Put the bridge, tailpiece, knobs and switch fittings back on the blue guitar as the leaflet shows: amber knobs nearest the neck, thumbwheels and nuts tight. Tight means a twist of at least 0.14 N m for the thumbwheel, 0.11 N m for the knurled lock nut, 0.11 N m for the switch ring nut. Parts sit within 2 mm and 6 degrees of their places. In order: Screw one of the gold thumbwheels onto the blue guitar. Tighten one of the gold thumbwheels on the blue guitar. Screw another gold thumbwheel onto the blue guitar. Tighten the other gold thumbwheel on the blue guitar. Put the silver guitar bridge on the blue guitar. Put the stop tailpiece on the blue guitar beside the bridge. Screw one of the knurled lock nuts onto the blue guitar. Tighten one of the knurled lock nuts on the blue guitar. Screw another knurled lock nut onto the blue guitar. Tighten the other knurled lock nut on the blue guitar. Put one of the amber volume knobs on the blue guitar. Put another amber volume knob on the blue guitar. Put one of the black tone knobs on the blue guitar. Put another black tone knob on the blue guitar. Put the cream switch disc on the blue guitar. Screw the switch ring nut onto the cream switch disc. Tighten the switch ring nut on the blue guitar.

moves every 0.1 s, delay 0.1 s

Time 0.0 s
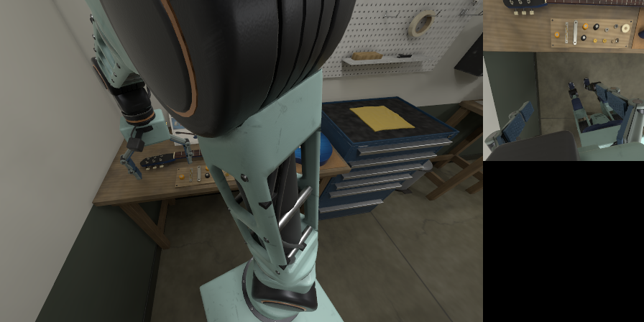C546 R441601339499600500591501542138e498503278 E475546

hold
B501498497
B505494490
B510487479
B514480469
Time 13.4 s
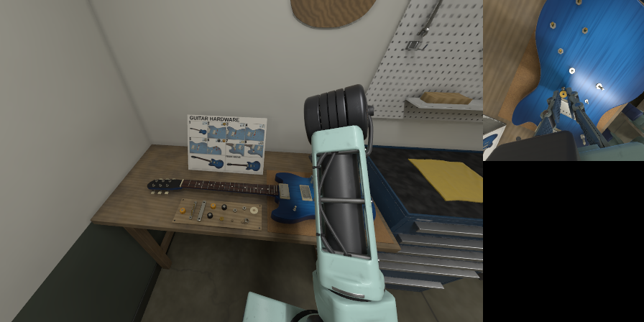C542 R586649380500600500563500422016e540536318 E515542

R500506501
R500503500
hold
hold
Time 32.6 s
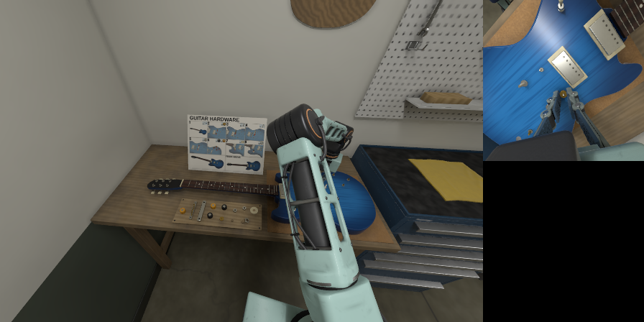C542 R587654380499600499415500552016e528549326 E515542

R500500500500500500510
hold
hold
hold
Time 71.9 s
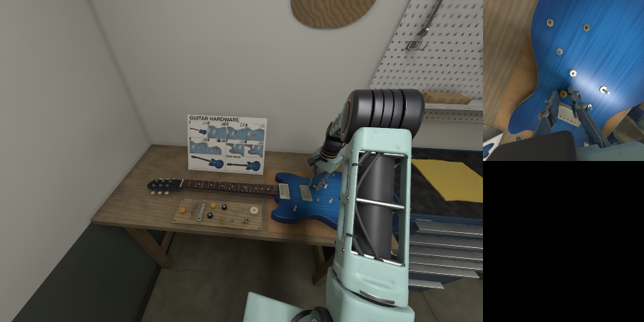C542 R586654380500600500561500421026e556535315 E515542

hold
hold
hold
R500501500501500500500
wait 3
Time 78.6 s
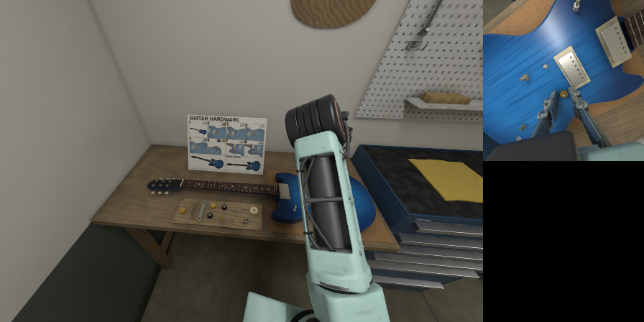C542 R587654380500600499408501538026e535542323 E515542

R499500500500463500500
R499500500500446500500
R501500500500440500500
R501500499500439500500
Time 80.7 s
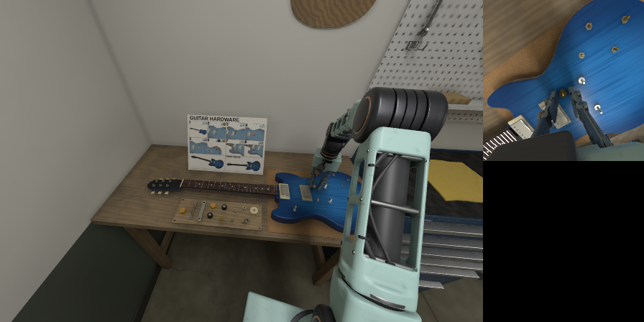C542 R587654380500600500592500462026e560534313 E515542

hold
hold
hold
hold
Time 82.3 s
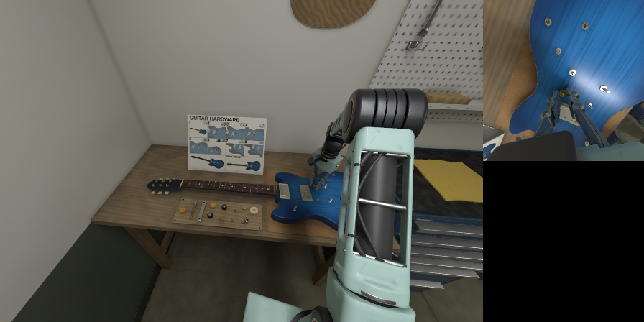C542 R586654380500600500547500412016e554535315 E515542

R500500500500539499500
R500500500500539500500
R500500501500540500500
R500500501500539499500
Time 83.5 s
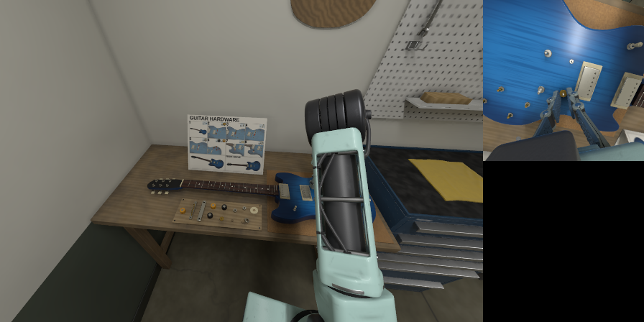C542 R587654381500600500403500474016e540540321 E515542

R500500500499540500500
R500500500499540500500
R500500500500530499500
hold
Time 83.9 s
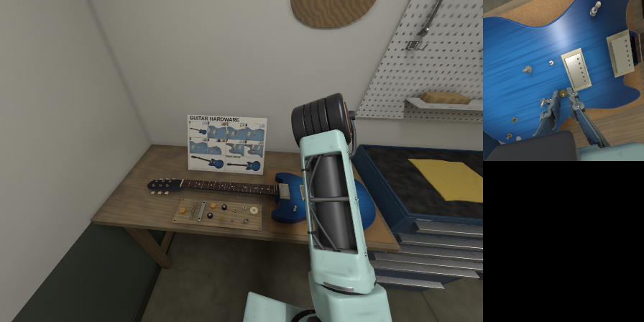C542 R587654381500600499405500532016e536542322 E515542

R500500500500503500500
hold
hold
R500500500500500500514
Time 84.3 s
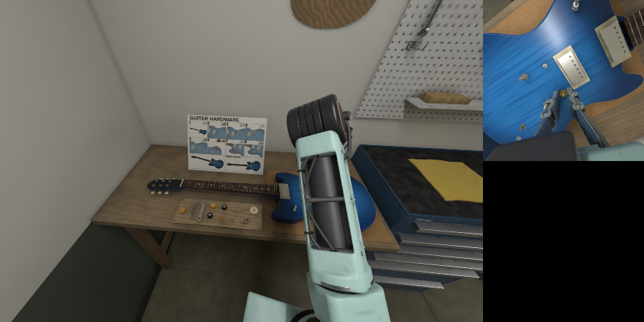C542 R587654381500600499408500538016e536542322 E515542

R500500500500500500510
hold
hold
hold
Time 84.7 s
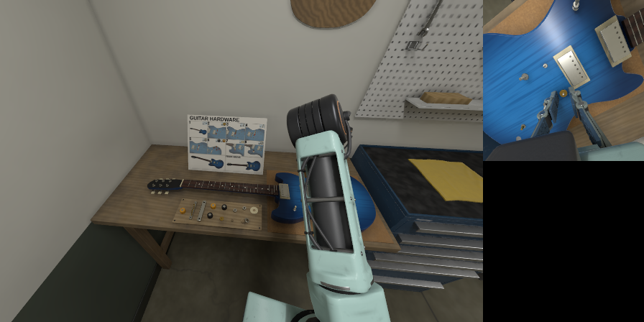C542 R587654381500600499408500538026e536542322 E515542

hold
R500500500500487500500
R500500500500463500500
R500500499500446500500
R500500499500441500500
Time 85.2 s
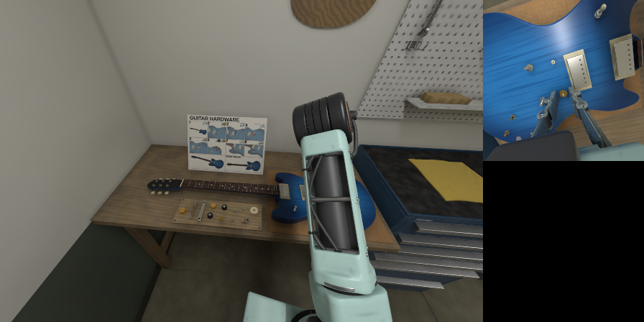C542 R587654381500600500400500492026e539540321 E515542

R500500499500441500500
R501501500500440500500
R500501499500440500500
R500499500500523500500
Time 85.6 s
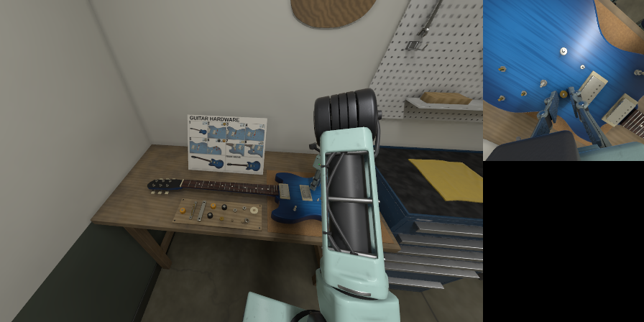C542 R587654380501600500444500417026e546537318 E515542

hold
hold
hold
hold
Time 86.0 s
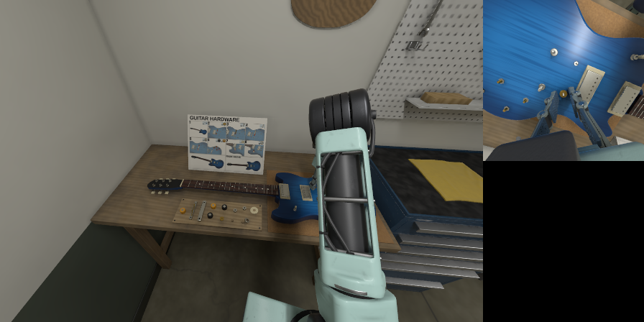C542 R587654380501600500415500448026e543538319 E515542

R500501501500501500520
R500501501500503500500
R500501500500504500500
R498501499500504500500
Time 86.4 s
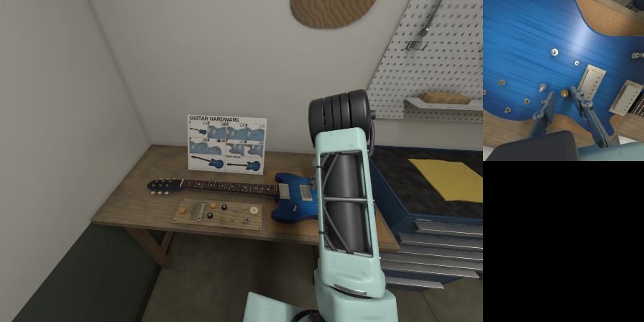C542 R587654381501600500413500451045e543538320 E515542

R498500500500504500500
R499500501500504500500
R499500501500504500500
R498501501500504500500
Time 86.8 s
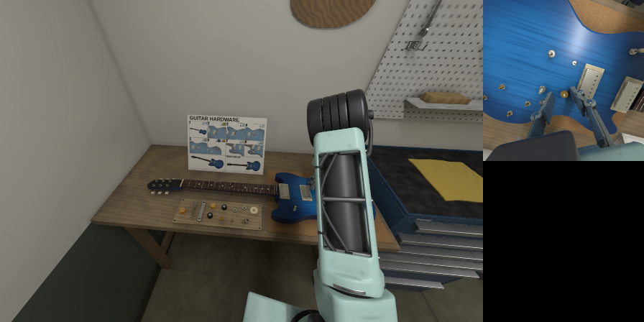C542 R587654380501600499410501457045e542539320 E515542

R498501501500504500500
hold
hold
hold
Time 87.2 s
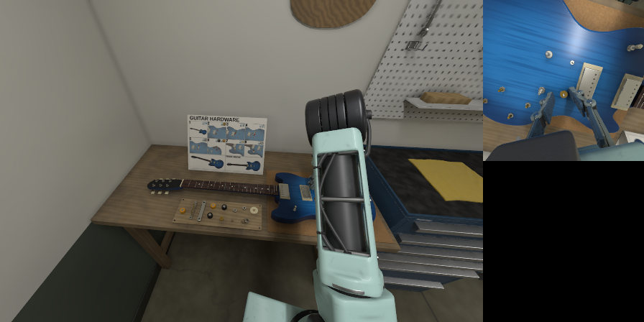C542 R587654380501600499408501460045e542539320 E515542

R500500500
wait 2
R500500500500489500500
R499500500500467500500
R499500500500450500500
R500500500500445500500
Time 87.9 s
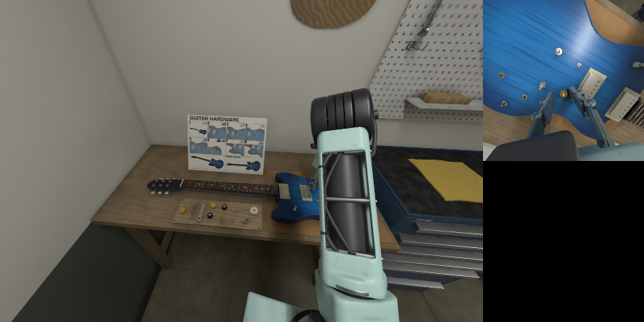C542 R587654380501600500433501425045e545537318 E515542

R501500500500443500500
R501500500500443500500
R500500500500445500500
R500500500500445500500
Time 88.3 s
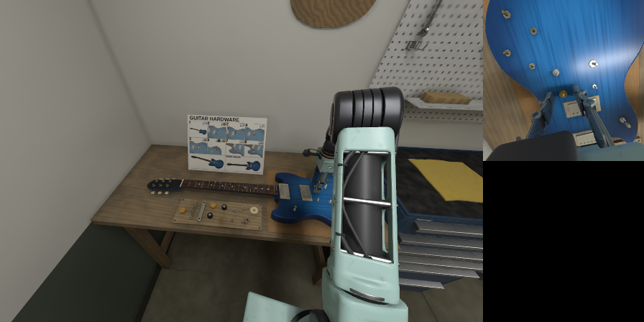C542 R587654380501600501512501401046e552535316 E515542

R500500500499444500500
R500500500499443500500
R500500501500443501500
R500500500500454501500
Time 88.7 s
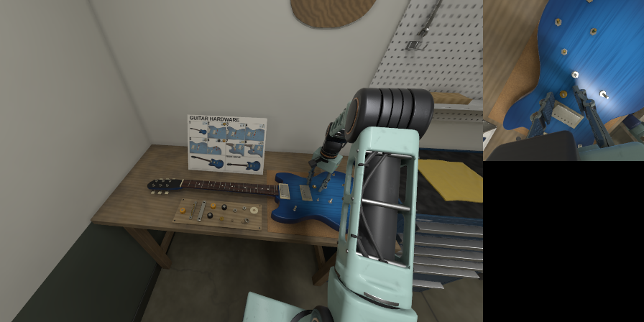C542 R587654380500600501583500444046e559534313 E515542

R500501499500476500500
hold
R500500499500503500500
R500500499
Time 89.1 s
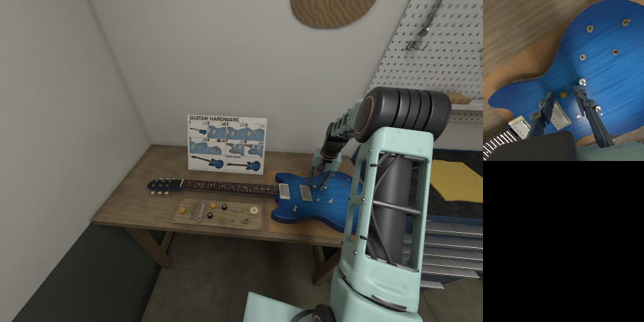C542 R587654380500600501592500461046e561534312 E515542

hold
hold
hold
R500500500500502500524
R500500500500504500500
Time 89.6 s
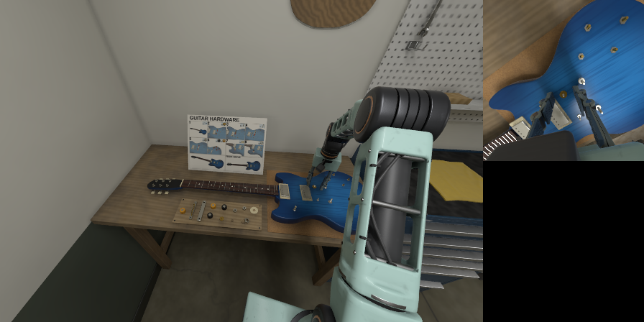C542 R587654380500600501592500460046e561534312 E515542

R500500500500504500500
R500500500500504500500
R500500500500504500500
R500501500500504500500
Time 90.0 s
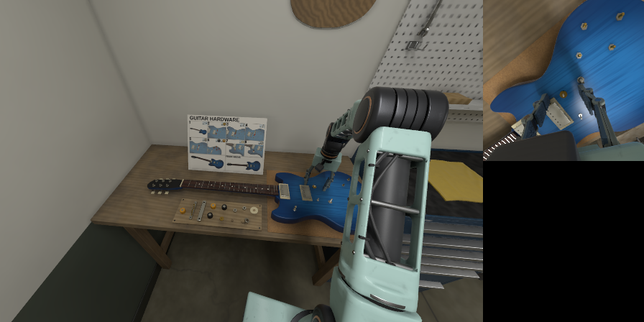C542 R587654380500600501589500454070e560534313 E515542

R500501500500504500500
R499500500500504500500
R499499500500504500500
hold
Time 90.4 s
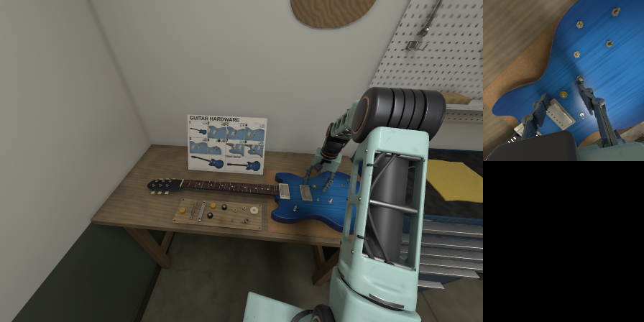C542 R586654380500600501586500449070e559534313 E515542

R501500500
hold
hold
hold
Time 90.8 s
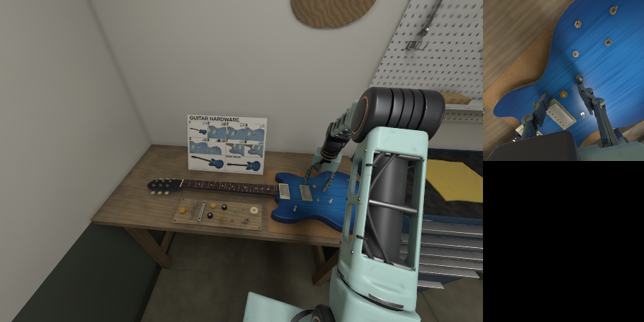C542 R587654380500600501585500448070e560534313 E515542

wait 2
R500500500500492500500
R500500500500483500500
R500500499500487500500
hold
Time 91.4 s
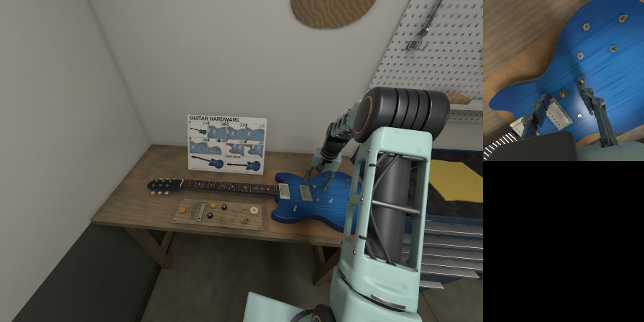C542 R587654380500600501592500462070e561534312 E515542

hold
R500500500500500500500
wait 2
R500500500500500500460
R500500500500500500460
R500500500500500500460
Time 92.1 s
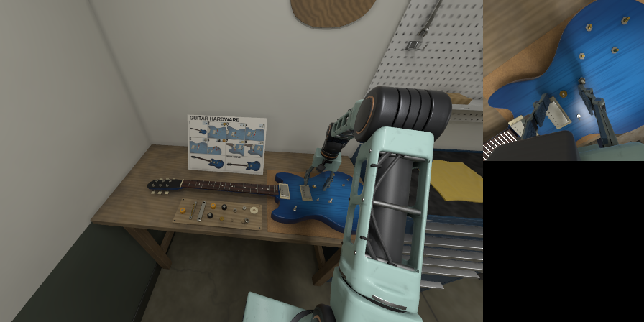C542 R587654380500600501592500462066e561533312 E515542

R500500500500500500460
R502500498499500500460
R501500498499500500464
hold
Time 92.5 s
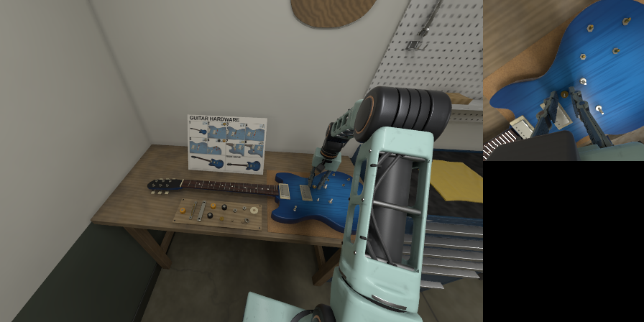C542 R587654380500600501592500462015e561533312 E515542

R500502500
hold
R500501501
hold
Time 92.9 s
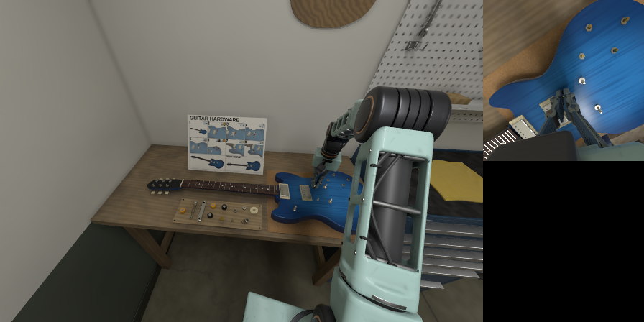C542 R587653380500600501592500462003e561534312 E515542

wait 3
R500500500500500500540
R500500500500500500540
R500500500500500500540
R500500500500500500540
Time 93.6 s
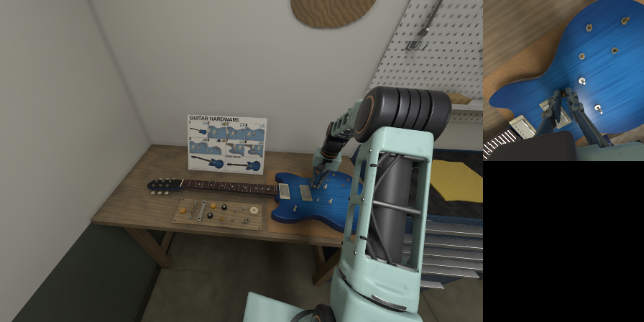C542 R587653380500600501592500462027e561533312 E515542

R500501500500500500540
R499501501500500500529
hold
hold
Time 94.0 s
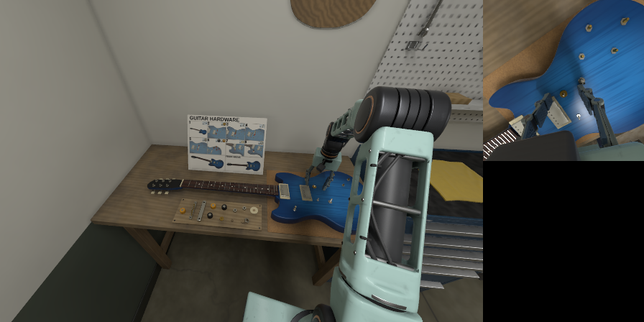C542 R586653380500600501592500462069e561534312 E515542

hold
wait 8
R500501500
R500501499
R500501499
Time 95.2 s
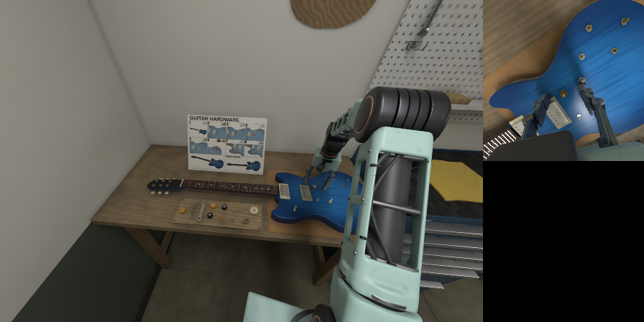C542 R587654380500600501592500462070e561534312 E515542

R500501500
hold
R500501500
R500501500
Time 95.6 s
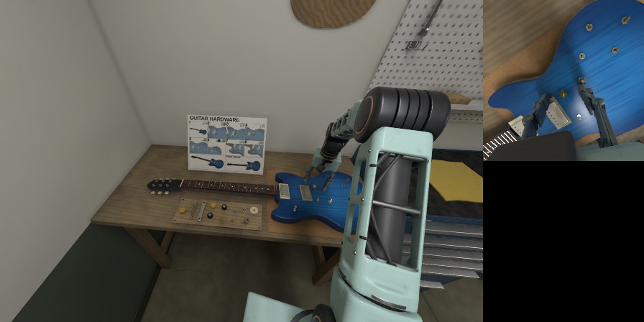C542 R587654380500600501592500462070e561534312 E515542

hold
hold
hold
R500500500500500500460
R500500500500500500460
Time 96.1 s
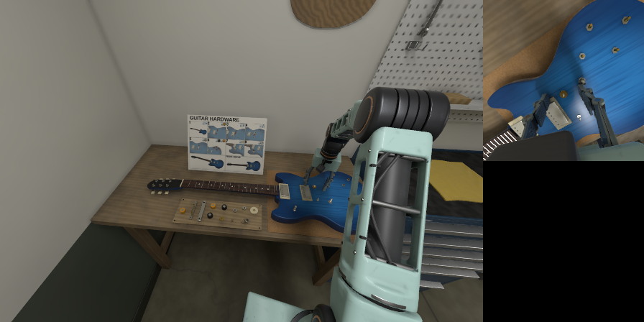C542 R586654380500600501592500462068e561534313 E515542

R500500500500500500460
R502501499500500500460
R502501498499500500460
R501501498499500500467
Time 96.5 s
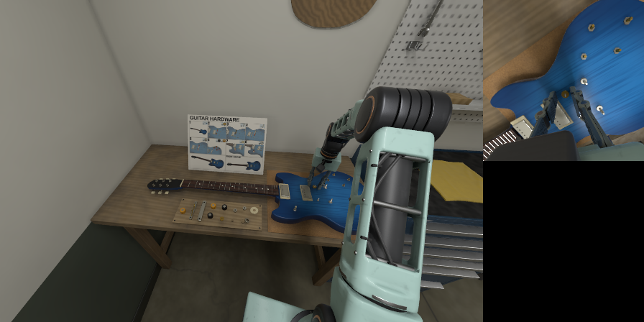C542 R587654380499600501592501462017e561534312 E515542

R498500501
hold
hold
R499500501
hold
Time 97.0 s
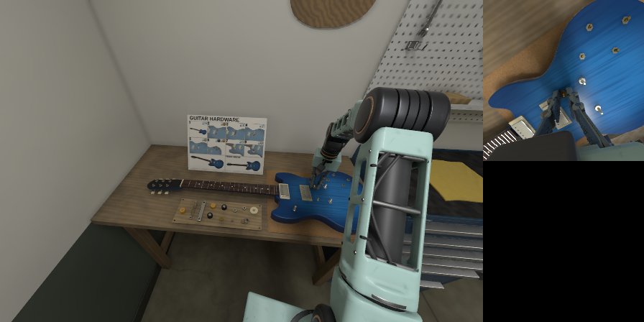C542 R587654380499600501592501462016e561534313 E515542

hold
hold
R499500500
hold
hold
hold
hold
hold
R500500500
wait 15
R500500500500508500500
R500500500500523500500
R500500500500535500500
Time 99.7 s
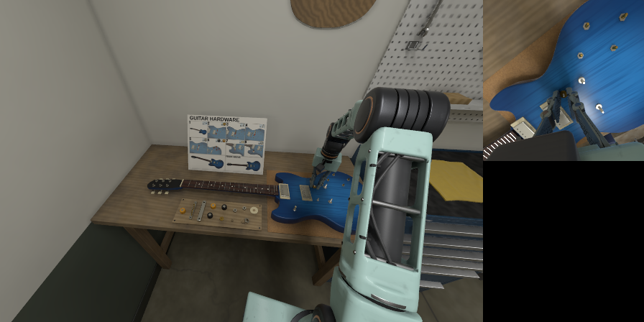C542 R587654380499600501585501448016e560534313 E515542

R500500500500540499500
R500500500500540499500
R500500500500539500500
R500500500500540500500
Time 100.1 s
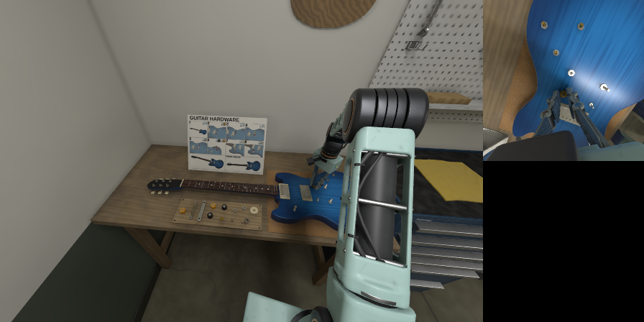C542 R587654380500600501541501409016e555534315 E515542

R500500500500539500500
R500500500500540500500
R500500500500539500500
R500500500500539499500
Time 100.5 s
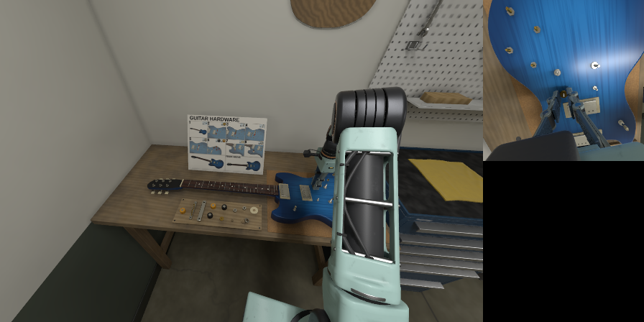C542 R587654380501600501482501402016e550535317 E515542

R500500500500539499500
R500500500500540500500
R500500500500539500500
R500500500500540500500
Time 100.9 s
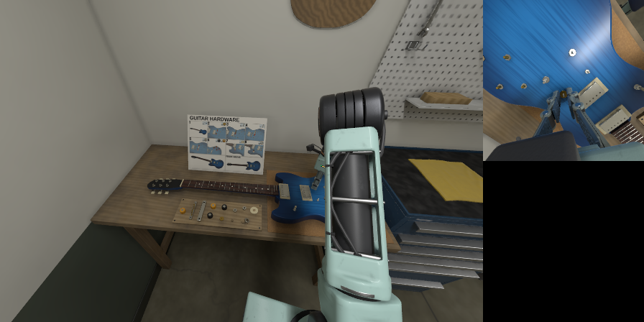C542 R587654380501600500430501428016e545537319 E515542

R500500500500540500500
R500500500500539500500
R500500500499540499500
R500500500500540499500
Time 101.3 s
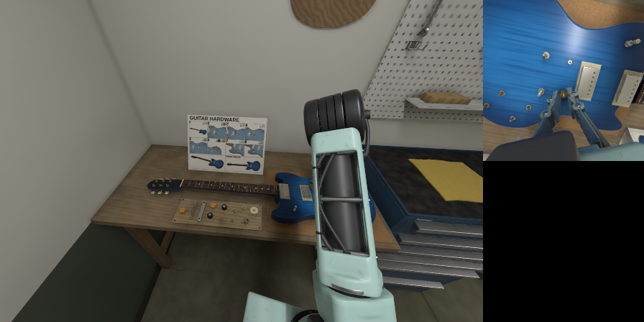C542 R587654380501600499402501481016e540540321 E515542

R500500500500539500500
R500500500500540500500
R500500500500531500500
R500500500500515500500
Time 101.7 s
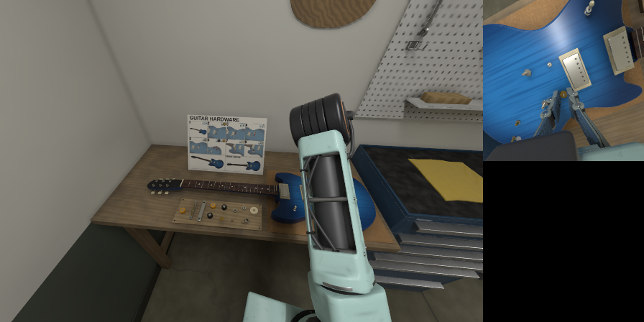C542 R587654380500600499406501535016e536542322 E515542

R500500500500504500500
hold
hold
R500500500500500500540
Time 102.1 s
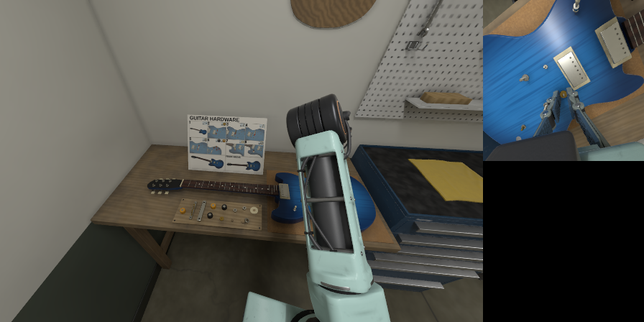C542 R587654380500600499408501538016e535542322 E515542

R500500500500500500540
R500500500500500500540
R500500500500500500540
R498500500500500500530
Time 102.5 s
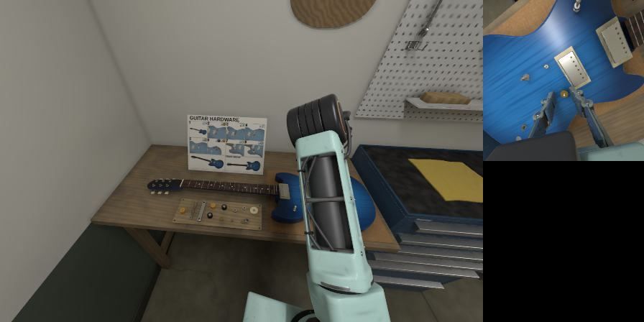C542 R587654380501600498408501538052e535542322 E515542

hold
R499501500
hold
hold
